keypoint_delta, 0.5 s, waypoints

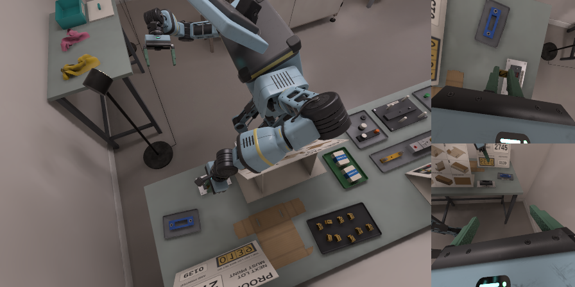R -307 667 768, 12 50 -86, -90 -31 -30, 110. L -90 810 210, -38 91 -14, -32 2 95, 18. Base. Camera 988, -7 89 45, 100 8 0

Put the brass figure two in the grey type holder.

R500500500 L484587559501500494498501507 B500500500
